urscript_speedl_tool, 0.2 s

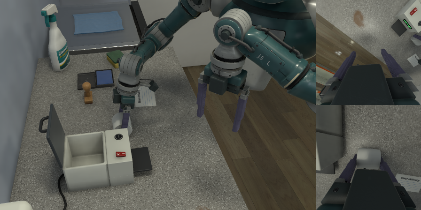R -114 707 776, -17 98 -3, -19 0 98, 60. L 141 491 561, 0 100 0, -83 0 56, 80. Camera 1647, 0 63 78, 100 0 0

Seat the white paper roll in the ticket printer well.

speedl(in_tool([-0.001, -0.001, 0.003, 0.00, 0.00, 0.00]), a=5) # right
rq_move(83) # right
speedl(in_tool([0.000, 0.000, 0.000, 0.00, 0.00, 0.00]), a=5) # left
rq_move(0) # left
